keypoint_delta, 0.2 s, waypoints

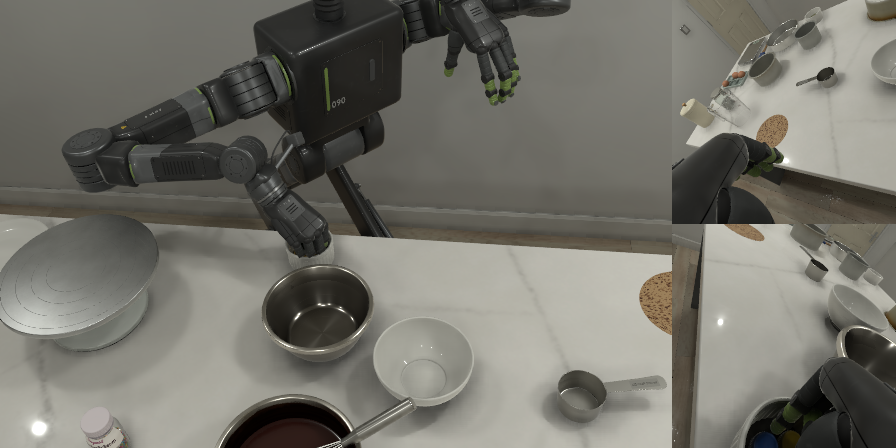R -123 856 856, 14 99 8, 70 -4 -71, 22, tips 18 9 124, 17 52 126, 5 40 64, -10 38 59, -22 38 54. L 167 602 970, 0 100 0, -56 0 83, 96, tips 15 12 123, 21 -106 124, 4 -106 125, -13 -107 122, -28 -104 102. Camera 884, -7 68 73, 99 11 0

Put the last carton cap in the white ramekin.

R501498500502500496496500503t499501501i499504501m500500500r500500500l500500500 L500500500500500500500500500
